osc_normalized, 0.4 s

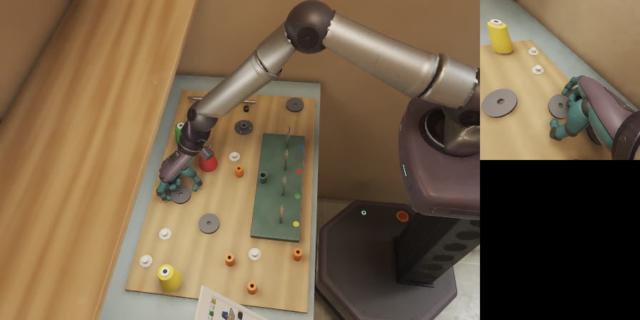R 691 97 818, -16 27 -95, 87 50 0, 38, tips 15 10 114, 15 84 115, 6 44 74, -10 40 66, -21 39 60. Base. Camera 420 578 1758, 11 -54 -83, -99 -13 -5

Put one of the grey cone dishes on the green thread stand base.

[0.000, -0.001, -0.048, 0.000, 0.000, 0.000, 0.36, 0.003, 0.031, -0.042, 0.008, -0.034, -0.045, 0.000, 0.000, 0.000, 0.000, 0.000, 0.000, 0.000, 0.000, 0.000, 0.000, 0.000, 0.000]
